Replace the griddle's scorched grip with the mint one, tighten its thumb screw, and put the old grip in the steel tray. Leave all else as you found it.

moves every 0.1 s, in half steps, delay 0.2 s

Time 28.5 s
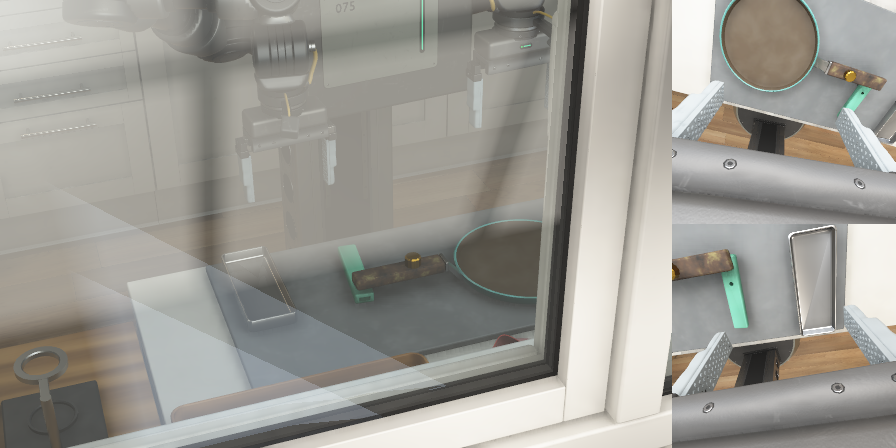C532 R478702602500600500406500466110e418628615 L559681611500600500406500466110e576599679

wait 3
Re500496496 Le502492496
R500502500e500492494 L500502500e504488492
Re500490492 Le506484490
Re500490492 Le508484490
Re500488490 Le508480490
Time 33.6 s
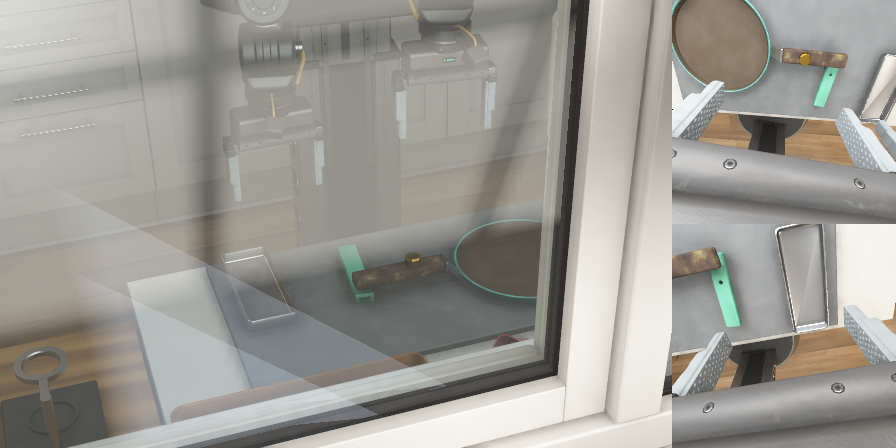C532 R473702603500600501405500469110e418611614 L532681602500600500401500486110e565576649

R524498495500494500500 L517498503 B500500497
R518500496500496500500 L517500503500496500500
R514500497e514492497 L513500503
R508500498500498500500 L509500502
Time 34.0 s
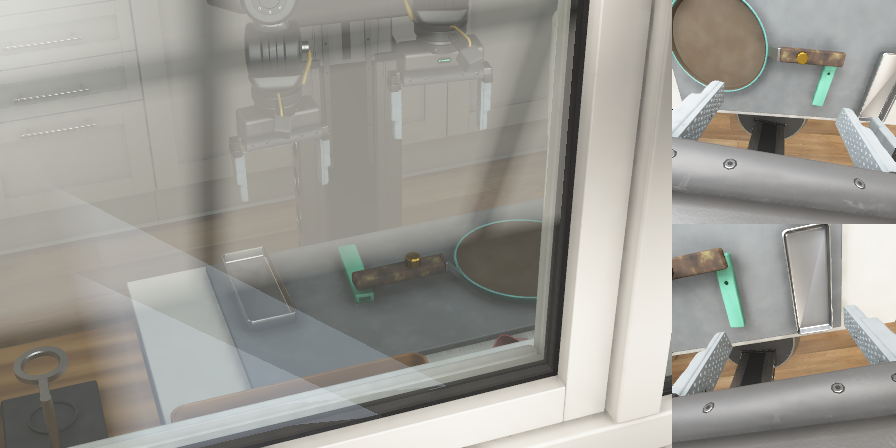C532 R476702603500600500406500467110e421611614 L532681602500600500401500486110e565575648

hold
hold
R502500500
hold
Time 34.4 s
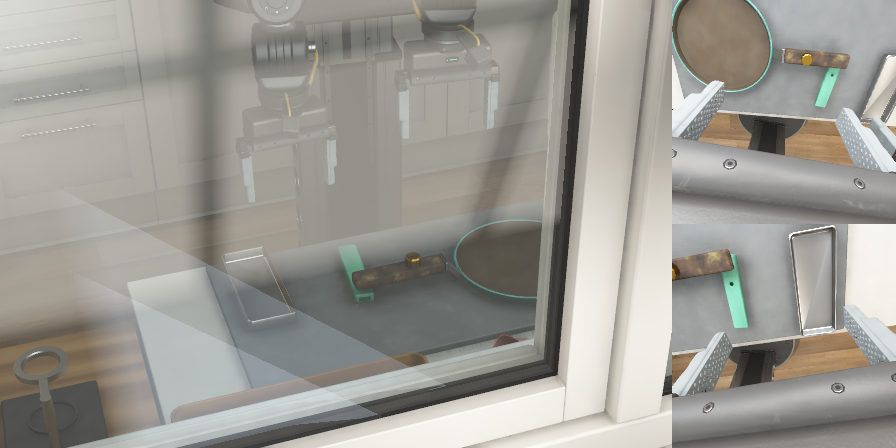C532 R478702602500600500406500465110e423610614 L534681603500600500401500485110e566574648

hold
R498498500
hold
R500500500500500500460 L500500500500498500460
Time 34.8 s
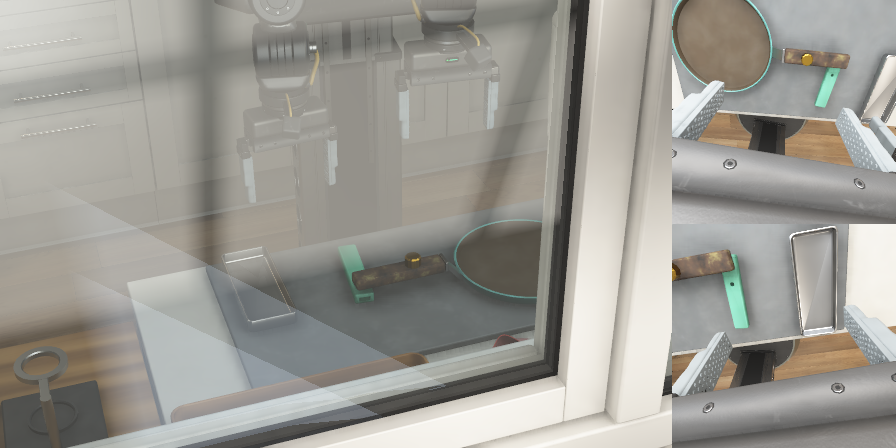C532 R478702602500600500406500465110e423610614 L534681603500600500401500485110e566574648

R502502500500500500460 L500500500500488500460
R502502500500498500460 L500500500500472500460
R502502500498496498460 L500500500500462500460e518510490
R502502500496494499468 L502500502500460500460
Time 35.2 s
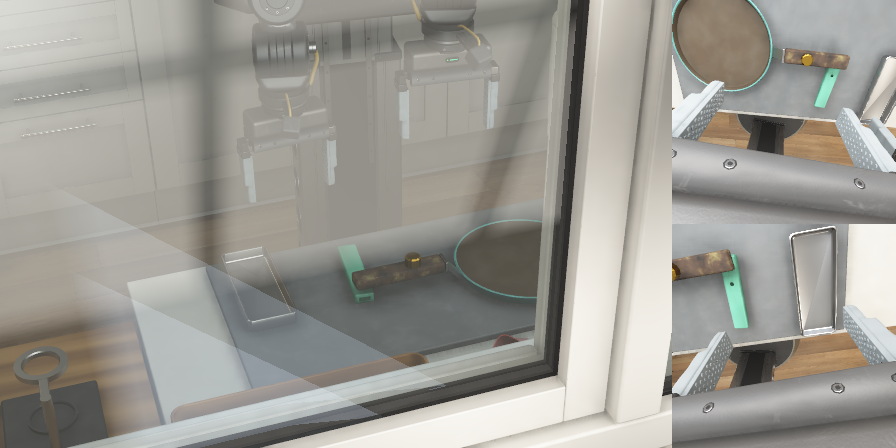C532 R478702602500600500406500465101e423610614 L534681603500600500402500482106e567575648

R504504497495492497500 L500500502500460500468e520514490
R504506497495490497500 L500500502500460500500
R504508497493488497500 L500500500500460500500
R505508495491484498500 L500500500500460500500e518516488
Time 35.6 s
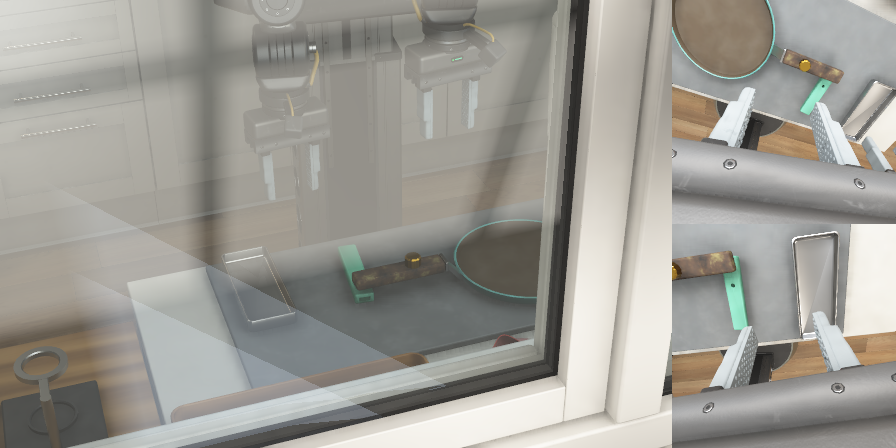C532 R479703602501600498408500462055e423610614 L534681603500600500410500456048e570577646

R505510495491484496500 L500500500500460500500
R507512493491482494500 L500500500500460500500
R507512494491480494500 L500502500500460500500
R507512493489478494500 L498504500500460500500
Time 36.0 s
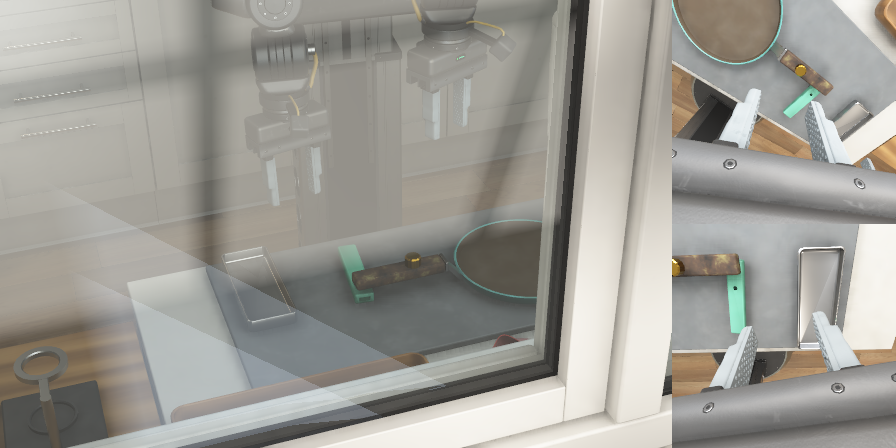C532 R480704601504600493412500453055e422612614 L534681603500600500426500433045e573579644

R507512493488478492500 L498506500500460500500
R509514494490476492500 L498508498500460500500
R509514494490476490500 L498510498500460500500
R509516494488476490500 L496512499500462498500
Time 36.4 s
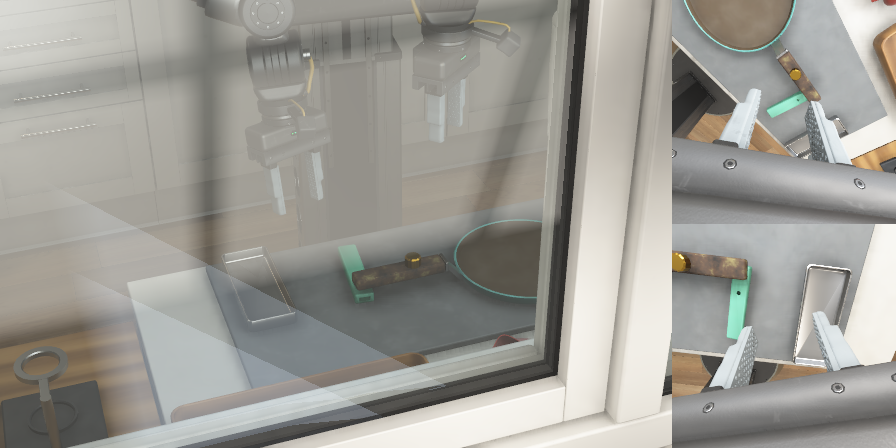C532 R481707599510599487420500440055e419614614 L534682603500600500448500415045e575582643

R511516494487474488500 L496512501500462500500
R511514494489472488500 L494514501500460500500
R513514493489472488500 L496516501500460500500
R513516493491472486500e468524511 L496518499500460500500
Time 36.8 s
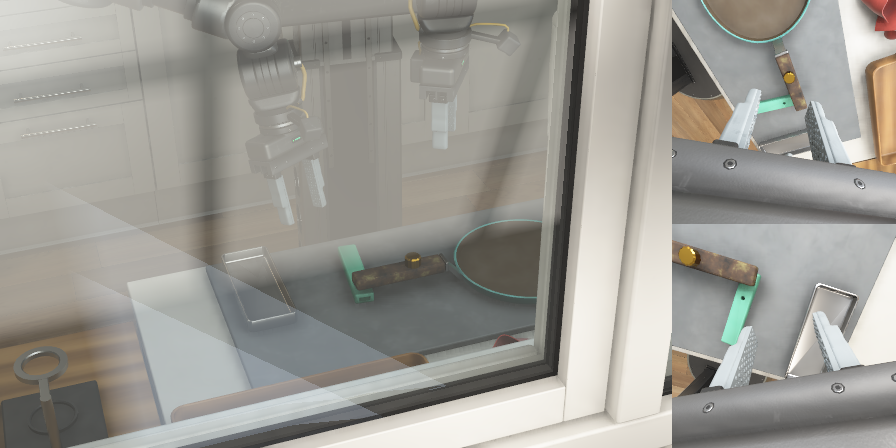C532 R483710598519596482432500427055e414619615 L533684603500600500473500404045e575585641

R513518493491472486500 L496518499500460500500
R511516494491472486500 L494518499500460500500
R511516494491472486500 L494520501500460500500
R511516494492470483500 L494520499498462500500
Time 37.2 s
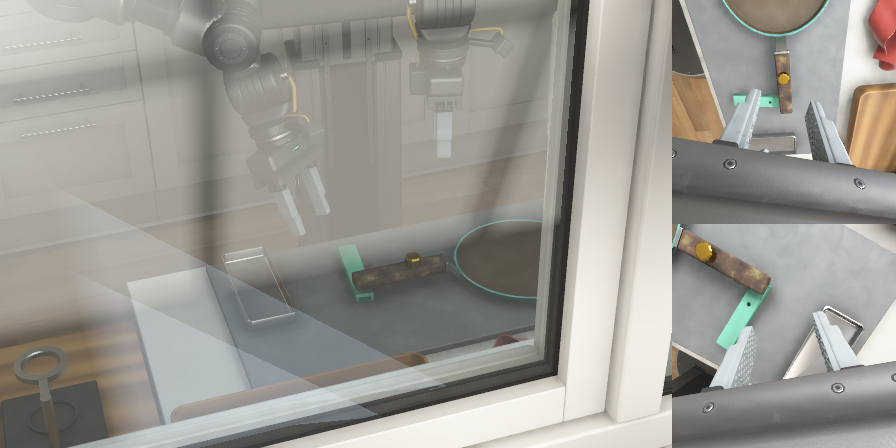C532 R486713597532593481448500415055e407624617 L532687602500600500501500400045e576589639

R511516494494470483500 L494522499500460500500
R511516496494472483500 L493520497500460500500
R511516496494472483500 L494522499500460500500
R511518496495472485500 L494524499500460500500
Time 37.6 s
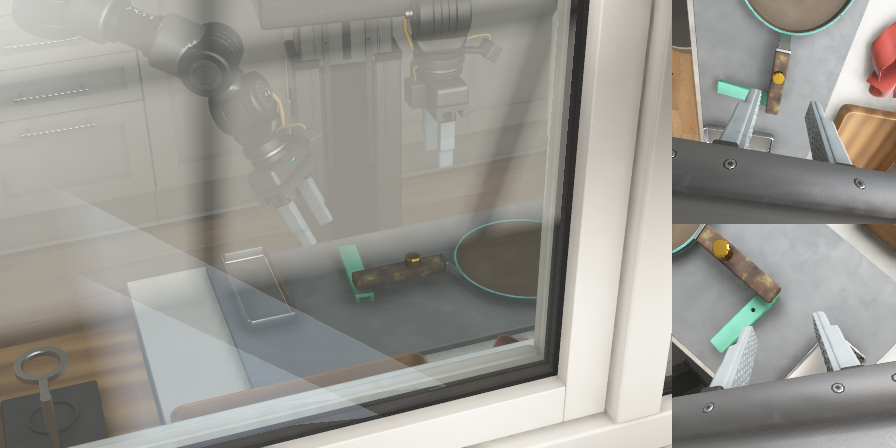C532 R488717595545588484466500406055e401631619 L531691602500600500529500404045e576594637

R511516496497472484500 L494526499500460500500
R512516498497474484500 L492524500500460500500
R510516500499476484500 L492524500500460500500
R510514498499476486500e506514499 L492524500500462498500
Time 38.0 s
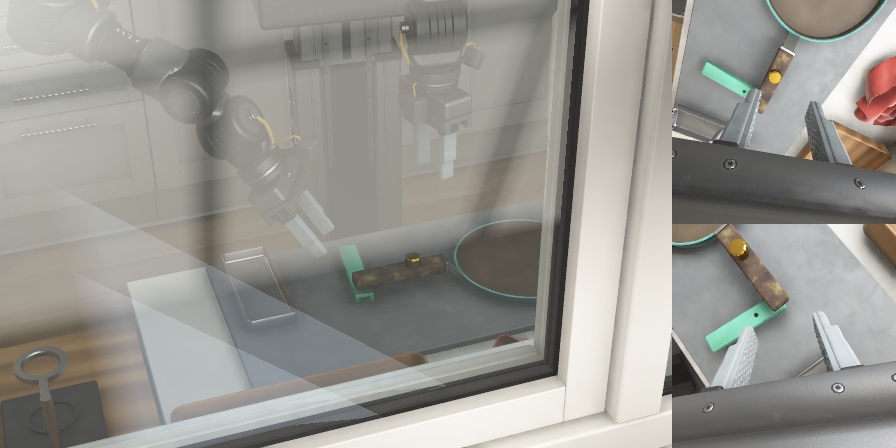C532 R490720594557582491485500401055e398637621 L530696602500600500555500416045e576599635

R510514498501476485500 L492526500500460500500
R510512498499478486500 L494524499498460500500
R510514500502480487500 L496526499498460500500
R508512498502480489500 L494524499500460500500
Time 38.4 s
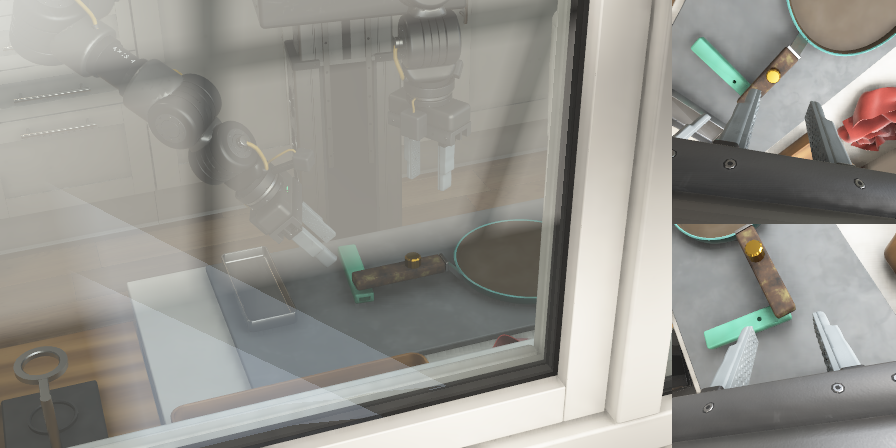C532 R492723594566575502503500400055e398640621 L528701602500600500576500435045e574605633

R508512498502482489500 L492524500500460500500
R506512499500484490500 L492522500500460500500
R506512499500486492500 L492524500500462500500
R504510499501488494500 L492524500500462500500
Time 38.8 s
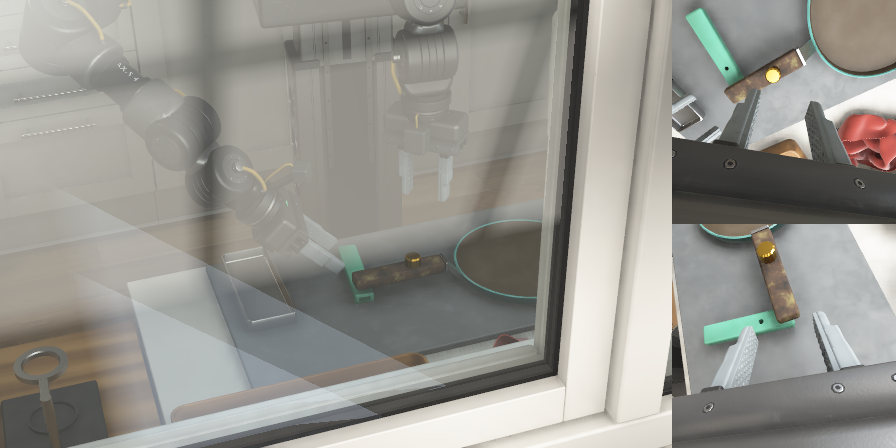C532 R494726594571569512517500401055e401644620 L526706602500600500591500459045e574611631

R506510501501490496500 L492524500500460500500
R506508501501492496500 L494522499500460500500
R504508499501494496500 L494520499500460500500
R504506497502496498500 L494518499500460500500e494512499
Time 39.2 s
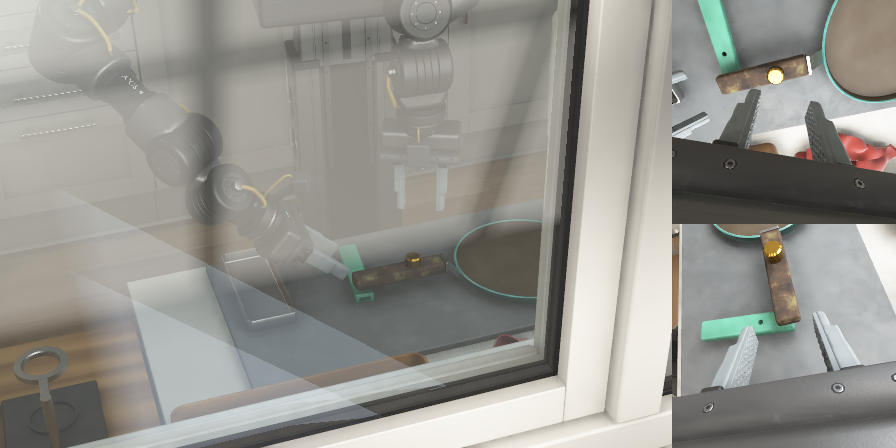C532 R495728594573566519526500403055e405647619 L525711601500600500599500486045e573616630

R502506498 L494518499500460500500
R502504500 L496518499500462500500
R502502500 L496516499500462500500
L494516499498460500500
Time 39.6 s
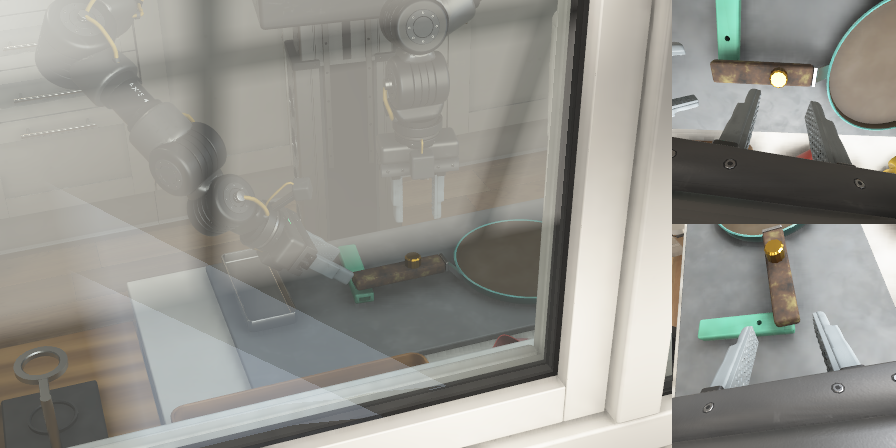C532 R496730593573564522529500404055e407648618 L523715601500600500599500514045e571620630

L496514499500460500500
L496514501500460500500
R500500500 L496512501500462500500
L498510500500460498500
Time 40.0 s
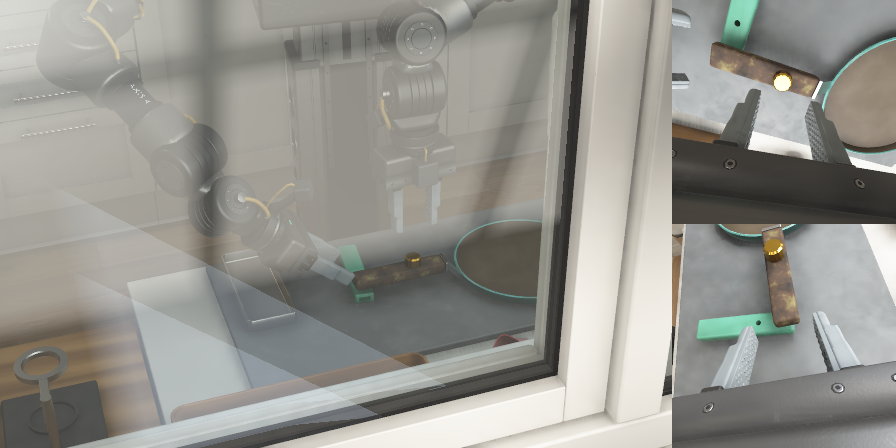C532 R496730593573564522529500404055e407649618 L523718601500600500591500541045e571625629

L500506500500460498500
L498506500500460500500e500508498
L498504500500460500500e498496498
L500504500500462500500e496490499
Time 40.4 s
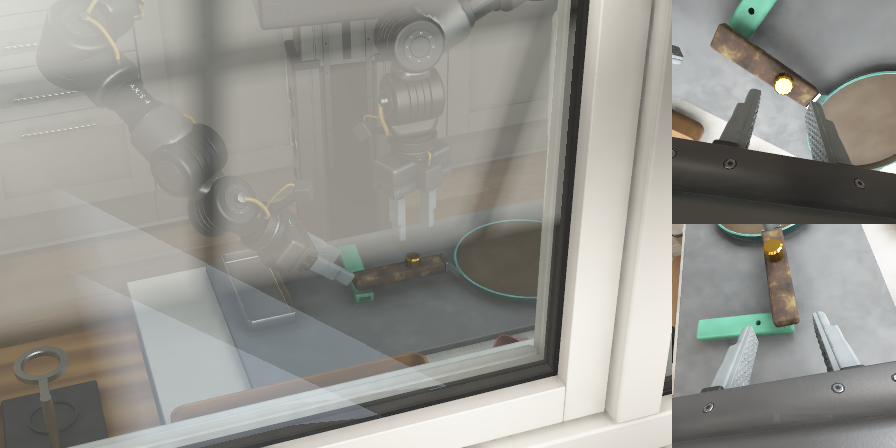C532 R496730593573564522529500404055e407649618 L522721601501600500576499565045e570628629

L500502500500474500500
hold
hold
hold
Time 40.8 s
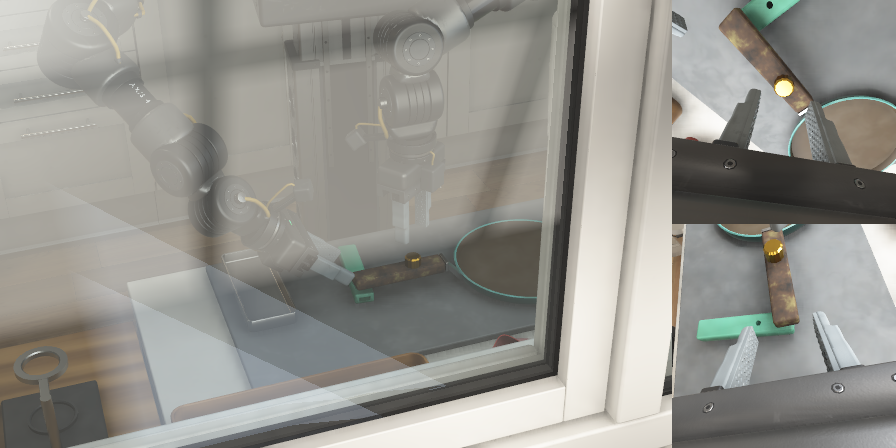C532 R496730593573564522529500404055e407648618 L522721601500600500558500581045e569628629

R502500500 L500502500
R506504501 L500506502
R511508504 L500514500
R517510505 L500522500
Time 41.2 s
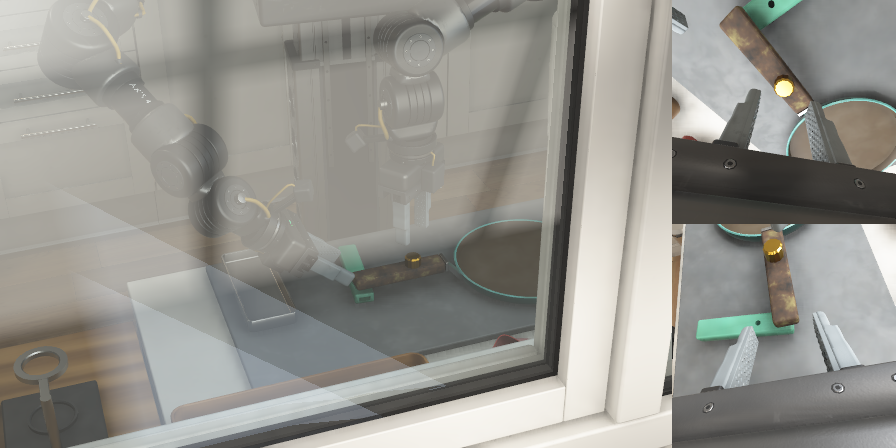C532 R496730593573564522529500404055e407648618 L522722601500600500557500582045e569628629

R522514506 L500528498498500500500
R524516507 L502530500
R522518508 L504528499
R520516508500502500500 L504528501
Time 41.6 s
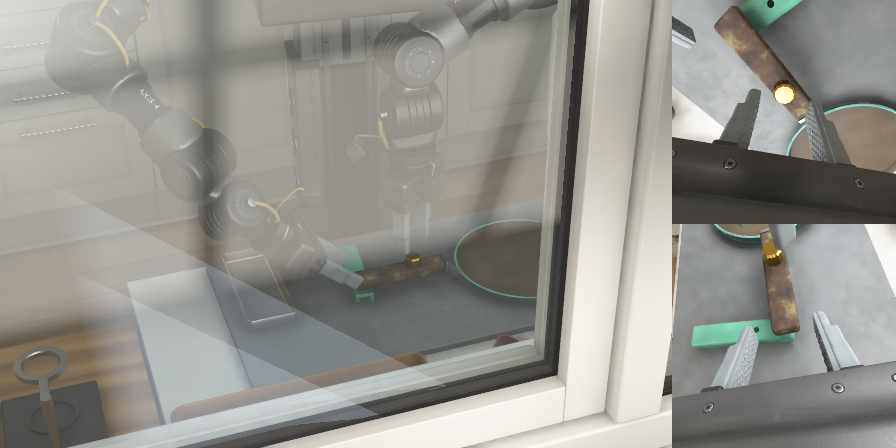C532 R500733594573564522529500404055e410650618 L522726600500600500557500582045e569631629

R520514508 L502526500
R518512507 L500524500
R513510503 L500518500
R509508502 L500514500
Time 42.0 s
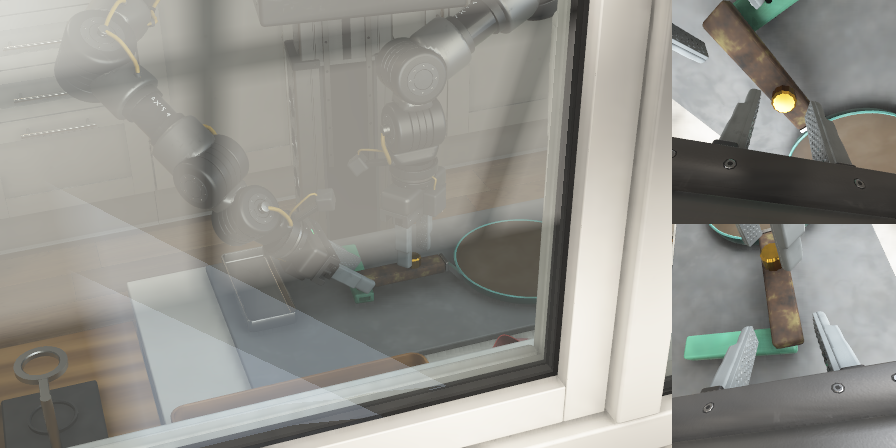C532 R504736596574564522528500404055e413653617 L522732600500600500557500582045e569635629

hold
hold
hold
R500498500498500500460
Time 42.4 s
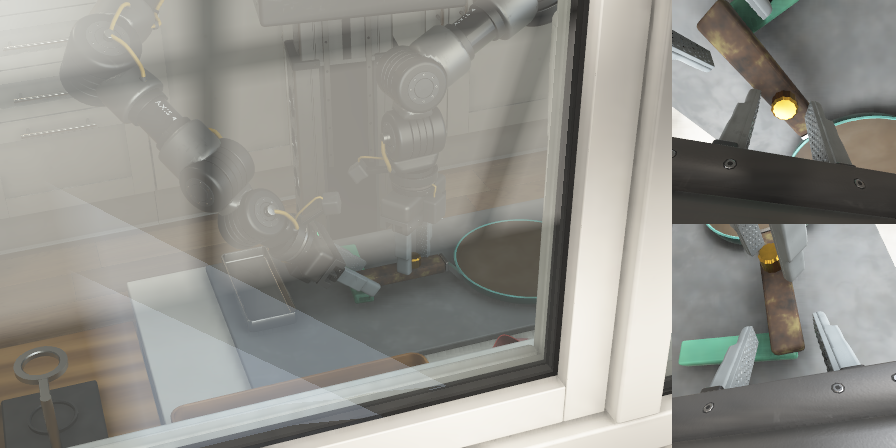C532 R505737596574564522528500404055e414655617 L522734600500600500557500582045e568637630

R500498500498500500460
R500500500500500500460
R500500500500500500460
R500500502500500500471
hold
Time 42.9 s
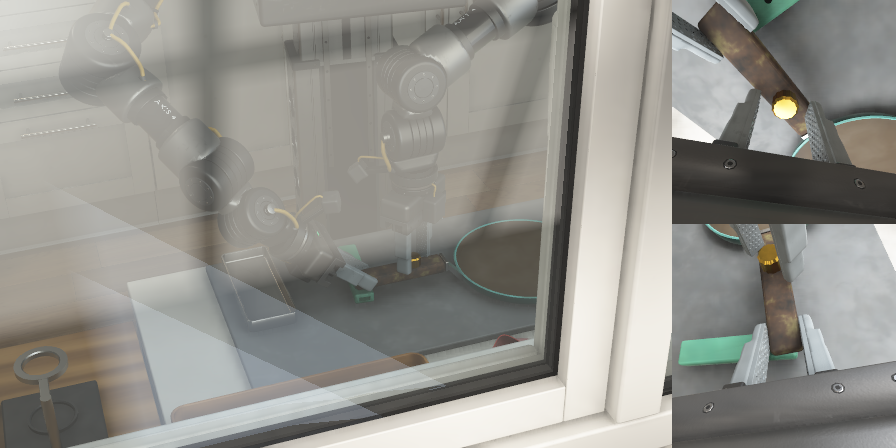C532 R505737596574564521528500404029e414654617 L522734600500600500557500582045e568637630

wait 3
L498500502500500500488
hold
L499500504
hold
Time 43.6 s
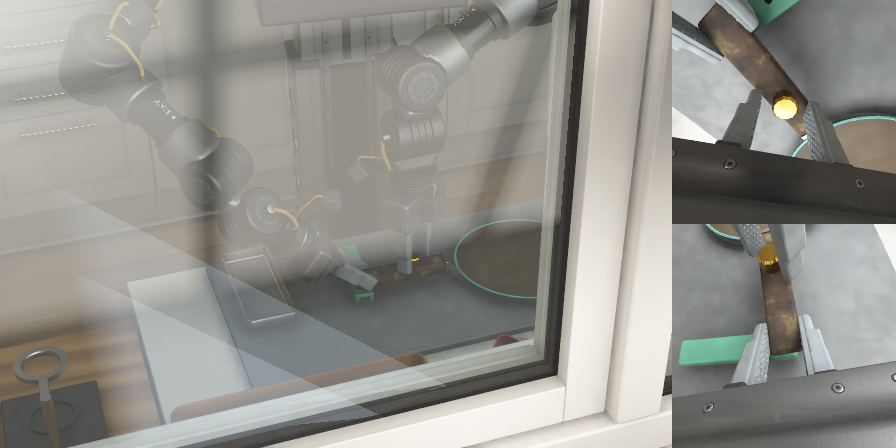C532 R505737596574564521528500404029e414654617 L522734600500600500557500582035e568637630

hold
hold
L500498500500500500496
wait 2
L500500500500500500496
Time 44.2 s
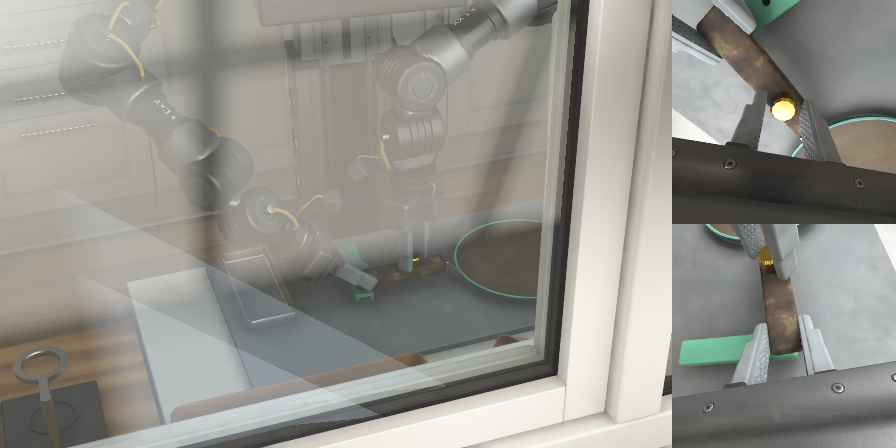C532 R505737596574564521528500404029e414654617 L522734601500600500557500582033e568637630

hold
L500500500500500500496
hold
L500500500500500502496
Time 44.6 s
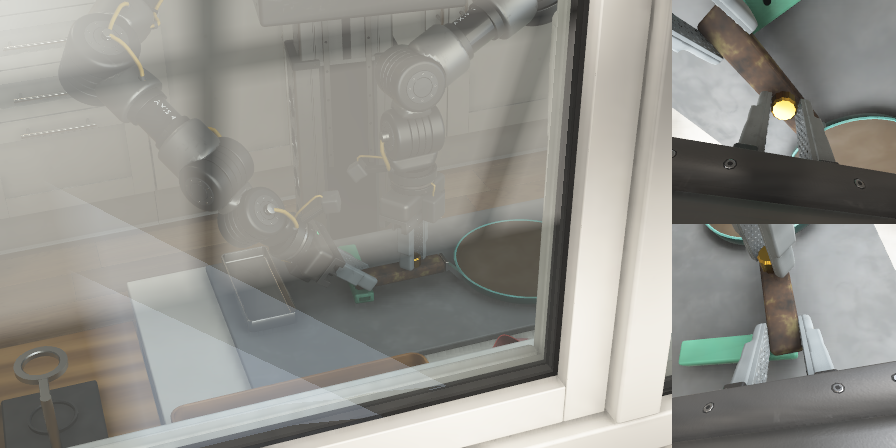C532 R505737596574564521528500404029e414654617 L522734601500600500557500582025e568637630

hold
L500500500500500500500
hold
hold
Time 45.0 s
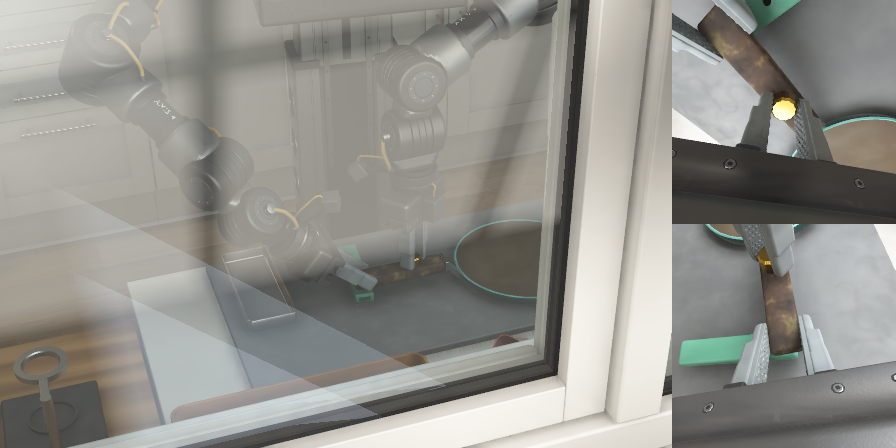C532 R505737596574564521528500404029e414654617 L522734601500600500557500582023e568637630

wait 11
L500500500500494500500
L500500500500480500500
L500500500500470500500
L500500500500466500500
L500500500500466500500
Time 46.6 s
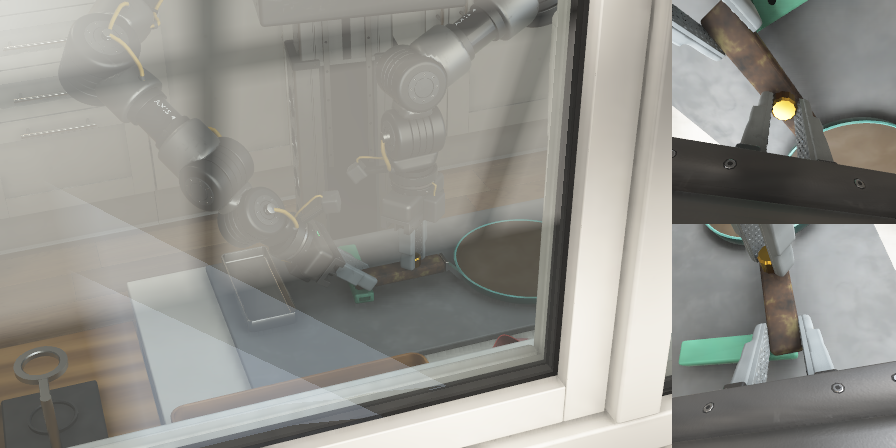C532 R505737596574564521528500404029e414654617 L522734601500600500550500586023e568637630

L500500500500466500500
L500500500500466500500
L500500500500468500500
L500500500500468500500
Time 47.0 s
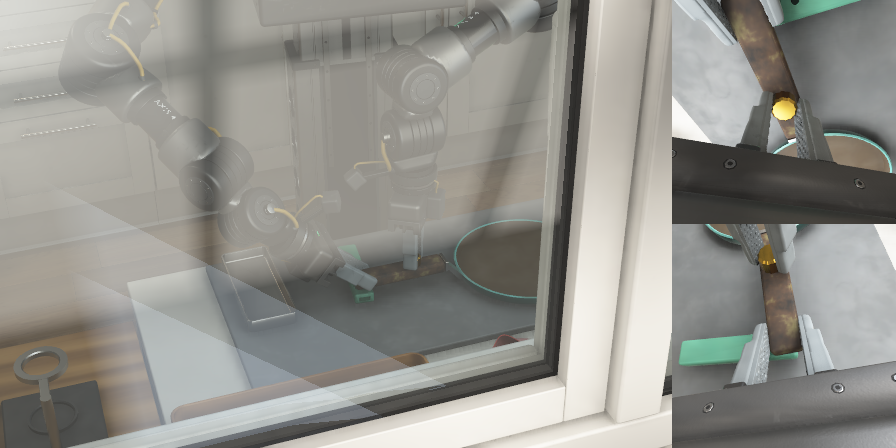C532 R505737596574564521528500404029e414654617 L522734601500600500529500596023e569639630

L500500500500466500500
L500500500500466500500
L500500500500468500500
L500500500500468500500
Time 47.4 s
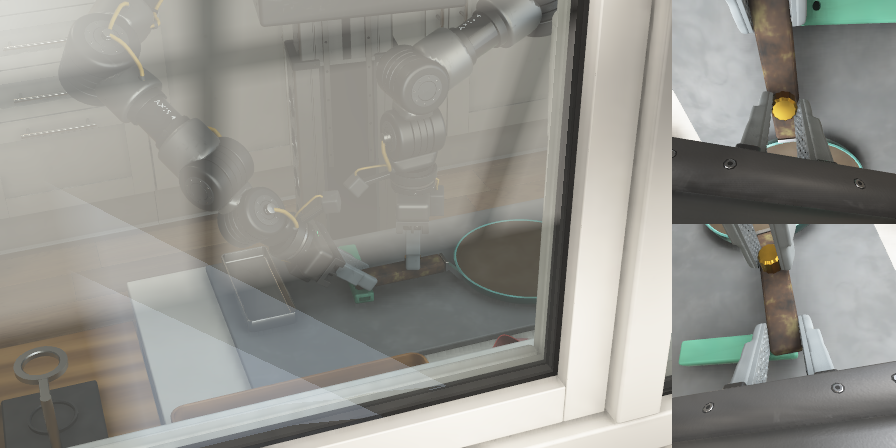C532 R505737596574564521528500404029e414654617 L522734601500600500506500600023e570641630

L500500500500468500500
L500500500500466500500
L500500500500466500500
L500500500500468500500
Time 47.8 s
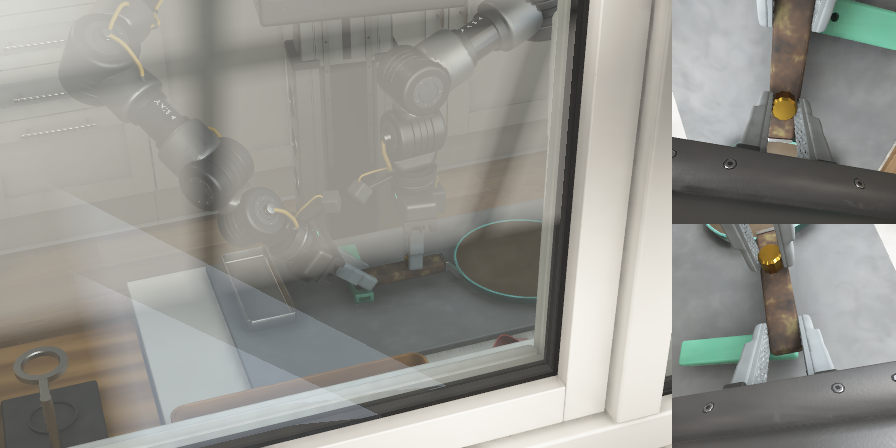C532 R505737596574564521528500404029e414655617 L522734601500600500483500599023e570643630

L500500500500468500500
L500500500500474500500
hold
hold
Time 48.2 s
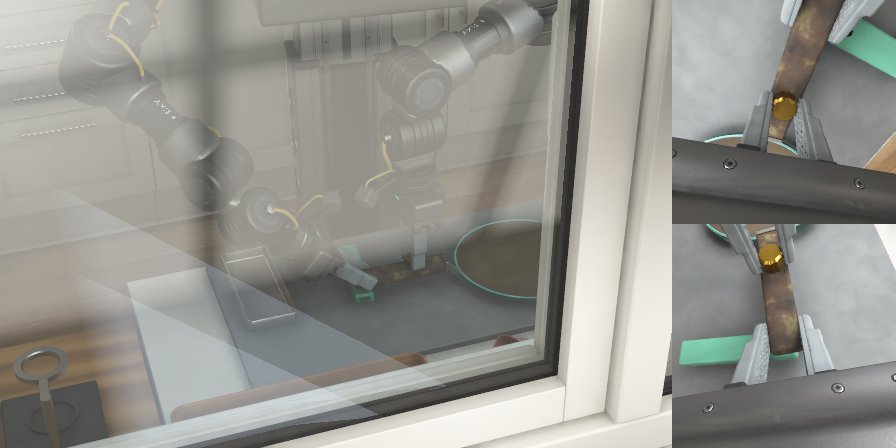C532 R505737596574564521528500404029e414655617 L522734601500600500459500591023e570645630

hold
L500500500500486500500
L500500500500460500500
L500500500500442500500
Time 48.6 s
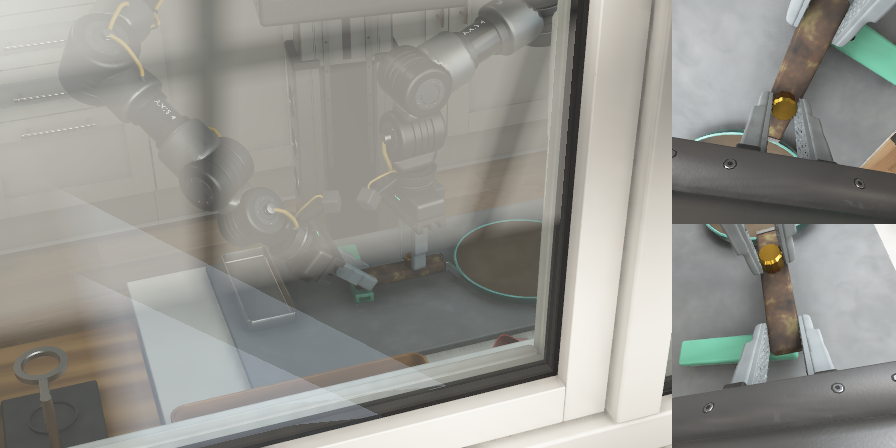C532 R505737596574564521528500404029e414655617 L522734601500600500457500590023e570645630

L500500500500434502500
L500500500500434502500
L500500500500434500500
L500500500500434500500
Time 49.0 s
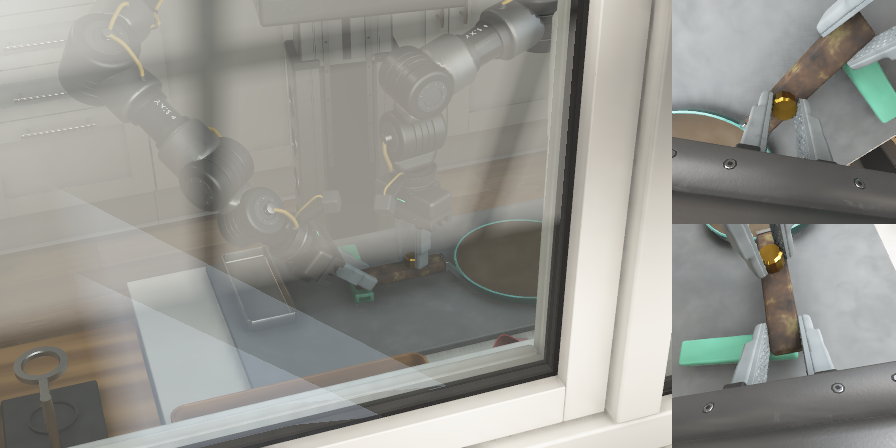C532 R505737596574564521528500404029e414654617 L522734601500600500425500567023e571648631

L500500500500434500500
L500500500500434500500
L500500500500448500500
hold
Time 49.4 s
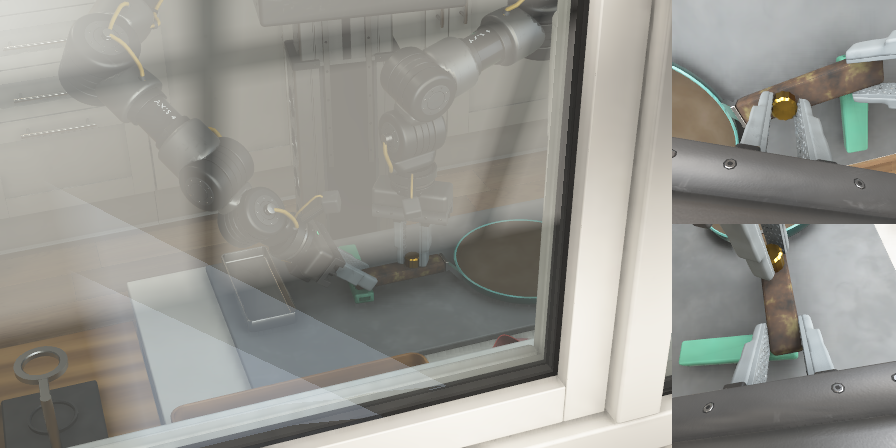C532 R505737596574564521528500404029e414654617 L522734601500600500404500526023e571651632

L500500500500492500500
hold
hold
hold
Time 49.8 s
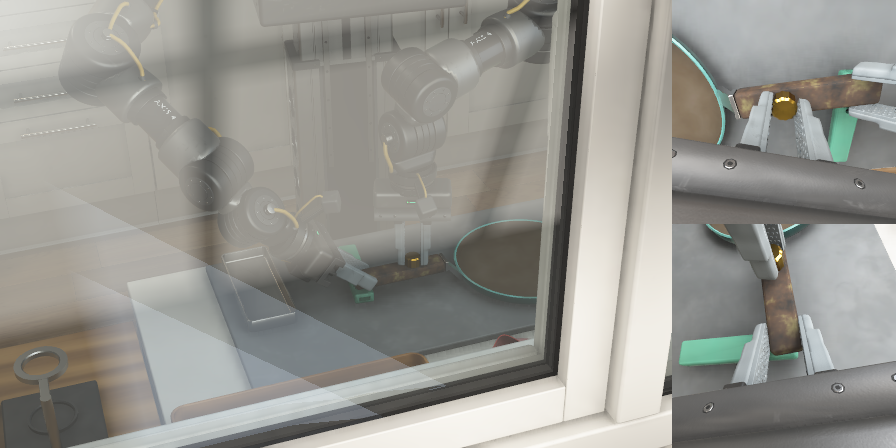C532 R505737596574564521528500404029e414654617 L522734601500600500400500508023e571652632

hold
L500498500
Le500490498
hold
L500500500
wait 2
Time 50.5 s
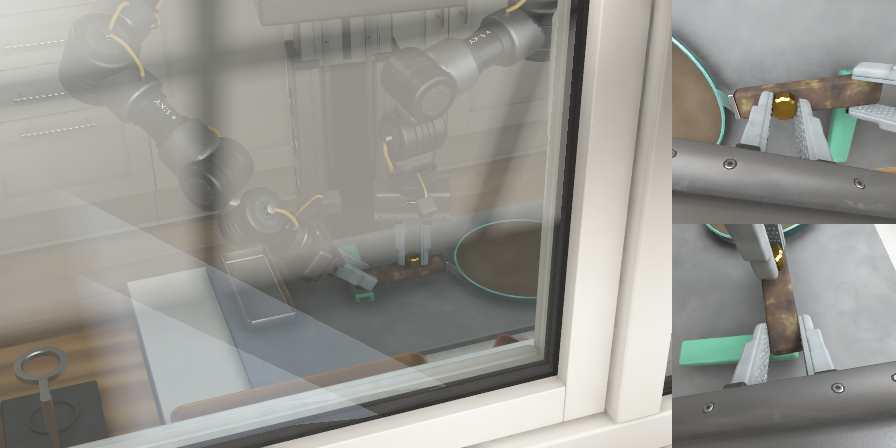C532 R505737596574564521528500404029e414654617 L522734601500600500400500508023e571651632

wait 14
L500500500500500500515
L500500500500500500513
hold
hold
hold
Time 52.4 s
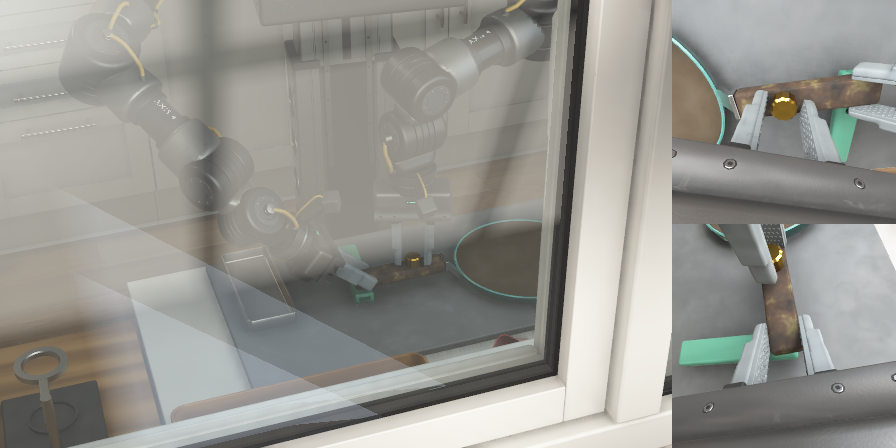C532 R505737596574564521528500404029e414654617 L522734601500600500400500508038e571651632

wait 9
L500500500500510500500
L500500500500534500500
L500498500500554500500
L500498500500564500500
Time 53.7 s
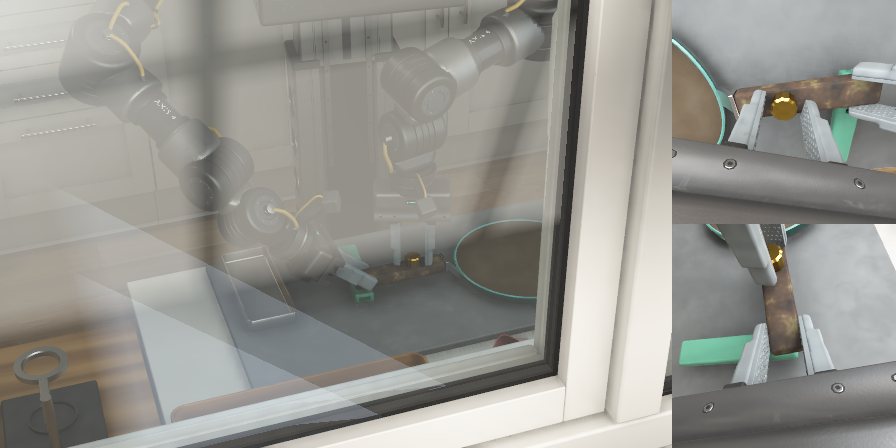C532 R505737596574564521528500404029e414654617 L522734601500600500401500510036e570651632

L502500502500568500500
L500500502500568500500
L500500500500566500500
L500500500500564500500
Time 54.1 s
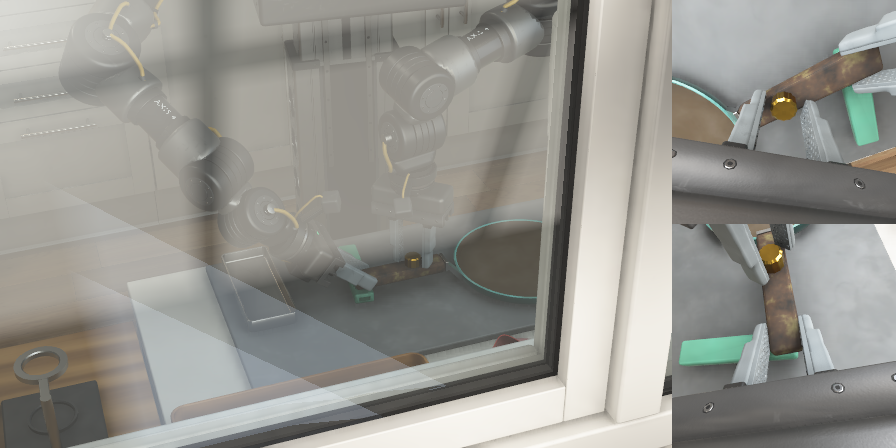C532 R505737596574564521528500404029e414654617 L522734601500600500413500550036e571649631

L500500500500564500500
L502500500500566500500
L500498500500566500500
L500500500498566500500
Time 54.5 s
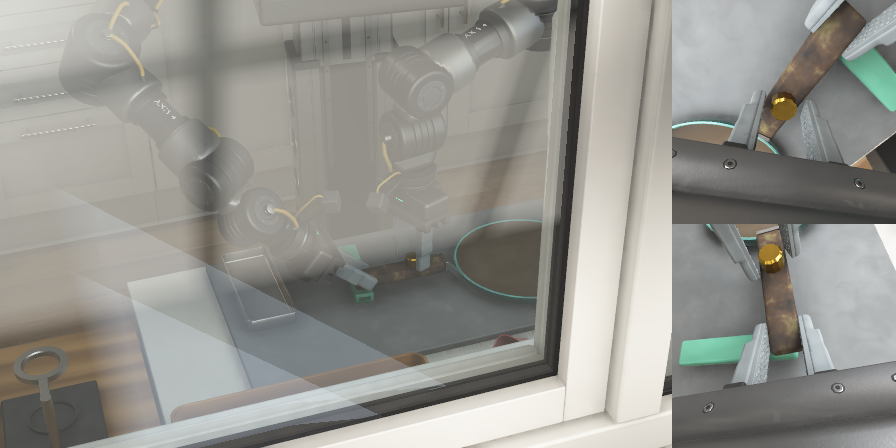C532 R505737596574564521528500404029e414654617 L522734601500600500445500583036e570647631

L500500500498566500500
L500500500500566498500
L500498500500566498500
L498498500500566500500
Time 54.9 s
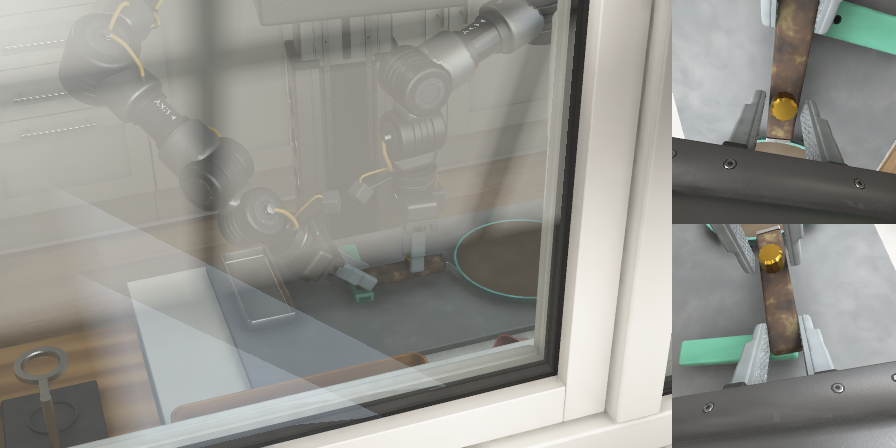C532 R505737596574564521528500404029e414654617 L522734601500600499488501599036e571644630

L500500502500566500500
L500500500500566500500
L500500500500566500500
L500500500500566500500
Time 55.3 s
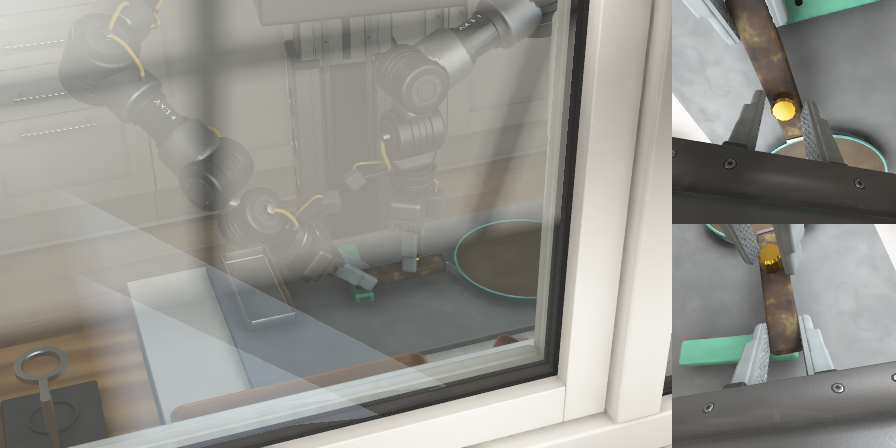C532 R505737596574564521528500404029e414654617 L522734601500600499534501594036e570641630

L502500502500566500500
L502498500500566500500
L500498500500566500500
L500500500500566500500
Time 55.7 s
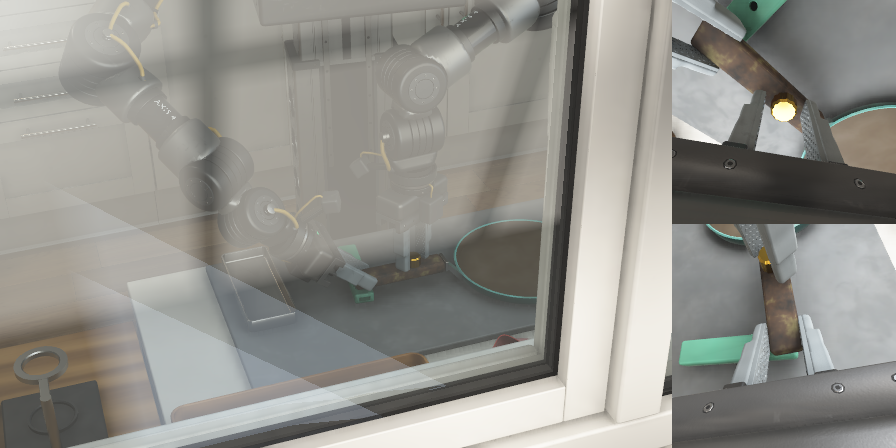C532 R505737596574564521528500404029e414654617 L522734601500600499573501569036e569638630

L500500500500566500500
L500500500500564500500
L498500500500566500500
L498498500500556500500
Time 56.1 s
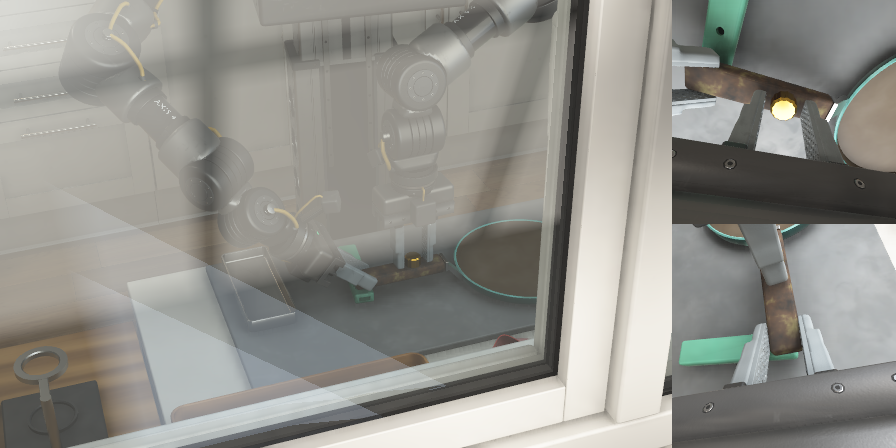C532 R505737596574564521528500404029e414654617 L522734601500600499596501529036e568635629

L500498500498532500500
L502500502500510500500
hold
hold
